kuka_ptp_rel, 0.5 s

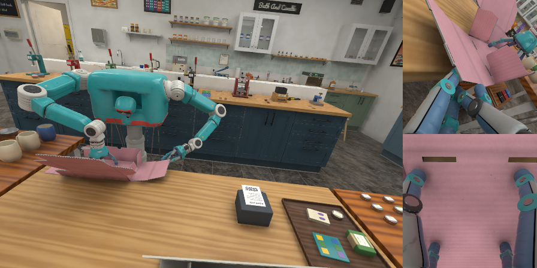R joints 83 25 -95 98 -99 68 136, 379 -37 813, 0 0 -100, -71 70 0, 126, tips 0 -72 123, 73 0 123, 0 73 123, -73 0 122. L joints -27 63 -25 122 1 18 -147, 287 269 830, 67 -71 -21, 14 -15 98, 0, tips 0 -17 116, 18 0 131, 0 -24 132, -18 0 131. Torso joints 443. Base. Camera 1126 427 1387, -91 2 -41, -2 100 9

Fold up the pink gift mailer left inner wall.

R: GRIP(116.7)
L: PTP_REL {A1 7.42, A2 8.43, A3 -2.96, A4 1.50, A5 0.72, A6 1.86, A7 6.13}
L: GRIP(0.1)
L: SET_index({index_x 1.1, index_y 0.0, index_z 0.0})
